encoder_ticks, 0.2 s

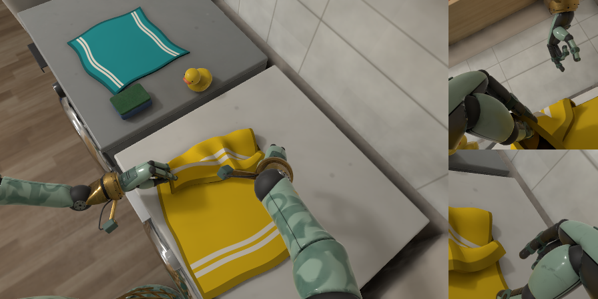R joints 153 37 7 109 -94 -29 81, 453 -281 110, 4 8 -100, 94 -35 1, 29, tips 12 10 104, 13 68 105, 5 37 62. L joints 74 28 67 98 -73 34 -15, 422 -81 49, 26 -78 -57, -53 38 -76, 0, tips 5 -34 104, 15 -40 105, 5 -38 53. Torso joints 659. Camera 191 -200 710, 44 2 -90, 15 -99 6
3786,2468,2130,3292,975,1719,2970,29,12,10,104,13,68,105,5,37,62,2885,2368,2810,3160,1215,2429,1882,0,5,-34,104,15,-40,105,5,-38,53,659

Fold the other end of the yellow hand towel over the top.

3791,2472,2128,3287,995,1718,2935,29,12,10,104,13,68,105,5,37,62,2885,2370,2809,3159,1211,2429,1886,0,15,-55,95,19,-20,94,5,-38,53,658
